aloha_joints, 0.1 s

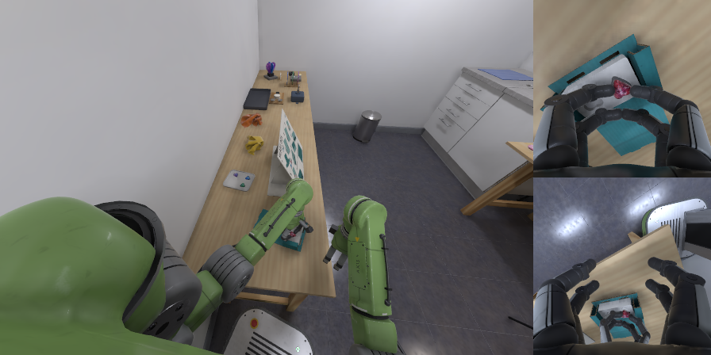R joints -17 -32 82 66 115 154 -37, 419 -94 97, 0 0 -100, -98 18 0, 72, tips 18 -44 146, 18 44 146, -18 44 147, -18 -44 147. L joints -16 -21 80 41 51 -133 39, 451 86 29, -10 1 -100, -89 45 9, 18, tips 18 17 131, 18 -17 131, -18 -6 130, -18 7 130. Torso joints 690. Base. Head 24 47. Camera 105 33 737, 62 28 -73, 41 -91 0
[-0.278, -0.363, 1.390, 0.717, 0.882, -2.329, 0.673, 0.14, 0.018, 0.017, 0.131, 0.018, -0.017, 0.131, -0.018, -0.006, 0.130, -0.018, 0.007, 0.130, -0.299, -0.564, 1.426, 1.147, 2.004, 2.683, -0.653, 0.57, 0.018, -0.044, 0.146, 0.018, 0.044, 0.146, -0.018, 0.044, 0.147, -0.018, -0.044, 0.147, 0.690, 0.000, 0.000, 0.000, 0.424, 0.824]

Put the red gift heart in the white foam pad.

[-0.279, -0.363, 1.388, 0.717, 0.881, -2.326, 0.673, 0.11, 0.018, 0.016, 0.131, 0.018, -0.016, 0.131, -0.018, -0.005, 0.130, -0.018, 0.006, 0.130, -0.299, -0.564, 1.426, 1.147, 2.004, 2.683, -0.653, 0.57, 0.018, -0.044, 0.146, 0.018, 0.045, 0.146, -0.018, 0.045, 0.147, -0.018, -0.045, 0.147, 0.690, 0.000, 0.000, 0.000, 0.424, 0.824]
